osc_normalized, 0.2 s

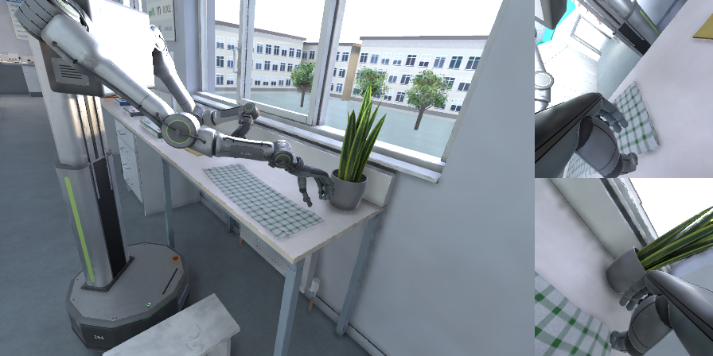R 892 -123 922, 36 -13 -92, 73 66 19, 49, tips 18 22 148, 25 89 149, 5 89 149, -15 89 145, -33 92 130. L 525 294 923, 26 -22 -94, 64 77 0, 48, tips 18 -23 148, 25 -89 149, 5 -89 149, -15 -89 144, -33 -91 130. Camera 738 -1000 1380, -4 91 -41, 99 8 9

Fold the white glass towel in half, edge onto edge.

[0.001, 0.004, 0.030, 0.000, 0.000, 0.000, 0.15, 0.000, 0.000, 0.000, 0.000, 0.000, 0.000, 0.000, 0.000, 0.000, 0.000, 0.000, 0.000, 0.000, 0.000, 0.000, 0.001, 0.000, 0.031, 0.000, 0.000, 0.000, 0.14, 0.000, 0.000, 0.000, 0.000, 0.000, 0.000, 0.000, 0.000, 0.000, 0.000, 0.000, 0.000, 0.000, 0.000, 0.000]
